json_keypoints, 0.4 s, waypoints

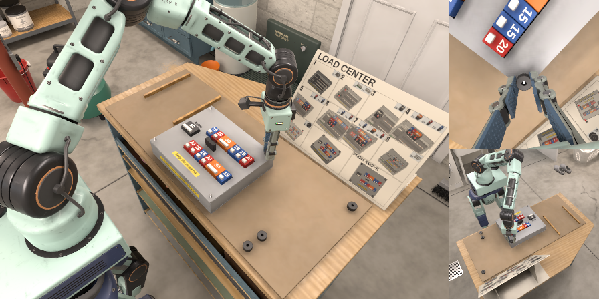R 564 -68 94, 0 0 -100, 58 82 0, 23. Base. Camera 80 -432 774, 43 50 -75, 75 -66 -1
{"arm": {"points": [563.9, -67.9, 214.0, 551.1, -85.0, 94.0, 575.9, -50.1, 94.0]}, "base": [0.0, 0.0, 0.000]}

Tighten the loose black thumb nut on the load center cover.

{"arm": {"points": [563.7, -68.8, 215.0, 546.6, -91.6, 95.0, 580.0, -45.5, 95.0]}}
